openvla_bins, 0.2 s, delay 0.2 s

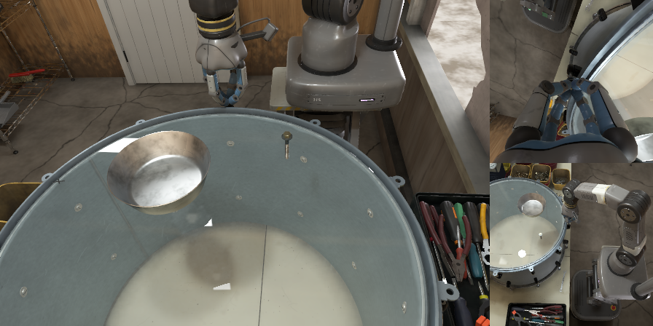R -32 -122 640, 8 69 72, -47 66 -58, 4, tips 0 -9 123, 9 0 124, 0 9 123, -9 0 124. Camera 751, -8 -69 -72

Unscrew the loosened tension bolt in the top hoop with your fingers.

128 128 128 135 185 188 7 128 128 128 128 128 128 128 128 128 128 128 128
